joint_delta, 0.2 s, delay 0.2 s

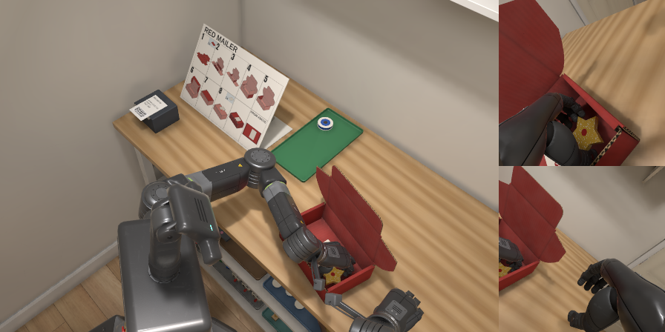R joints 81 49 -35 116 72 -86 24, 513 -183 1031, 20 12 -97, 83 50 23, 44, tips 15 17 124, 21 77 125, 4 76 125, -12 77 121, -27 79 110. L joints 83 24 -80 115 39 -96 80, 492 27 818, 2 3 -100, -100 4 -2, 57, tips 15 -11 125, 22 -82 125, 3 -82 126, -13 -76 121, -28 -78 109. Torso joints 181. Base. Camera 122 -486 2045, 15 61 -78, 97 -25 -1

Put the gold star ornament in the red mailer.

R500500500500500500500499t500501500i500500500m500500500r500500500l500500500 L521501520506528482492508t500506500i500494500m500494500r500491500l500492500 B500500500
